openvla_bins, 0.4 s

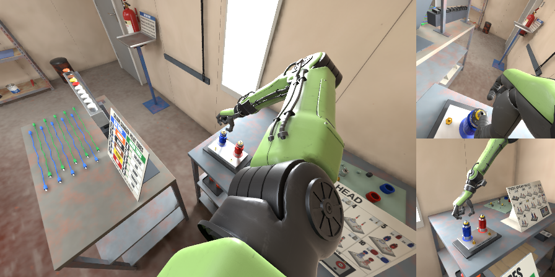R 82 -54 846, -12 74 66, -62 -57 54, 19, tips 17 23 107, 17 71 108, 6 43 74, -10 40 66. Base. Head -52 50. Camera 1612, 0 -64 -77

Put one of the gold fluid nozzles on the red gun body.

127 105 102 127 126 128 51 128 128 128 128 128 128 128 128 128 128 128 128 128 128 128 128 128
